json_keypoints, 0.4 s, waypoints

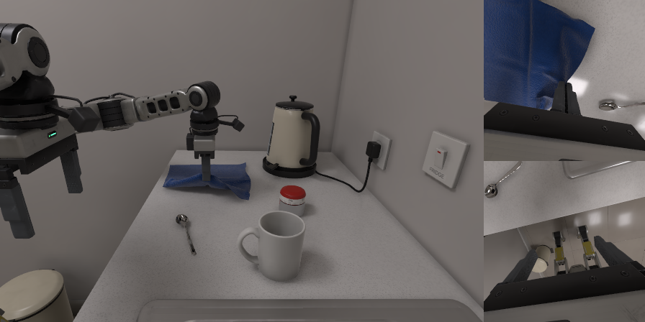R 341 10 1061, 0 0 -100, 0 -100 0, 110. L 534 313 972, 0 7 -100, 5 -100 -7, 2. Camera 607 -348 1275, 3 93 -37, 100 -2 2
{"right": {"points": [340.7, 9.6, 1181.2, 340.9, 74.7, 1061.3, 340.8, -55.3, 1061.2]}, "left": {"points": [534.6, 304.9, 1091.4, 535.1, 302.3, 971.0, 533.9, 324.0, 972.5]}}

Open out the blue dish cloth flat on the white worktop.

{"right": {"points": [340.8, 9.4, 1181.1, 341.0, 74.6, 1061.2, 340.9, -55.4, 1061.0]}, "left": {"points": [538.6, 253.2, 1060.2, 537.1, 274.7, 941.7, 536.0, 294.4, 947.1]}}
